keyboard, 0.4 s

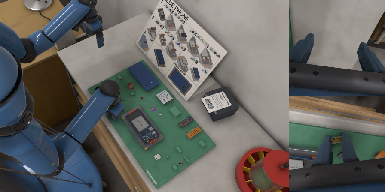R -79 1049 504, 0 100 0, -82 0 57, 23. L -181 937 854, 1 100 1, -63 0 78, 94. Base. Camera 1069, 5 86 50, 100 -6 0

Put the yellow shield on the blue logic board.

R> r4 x7
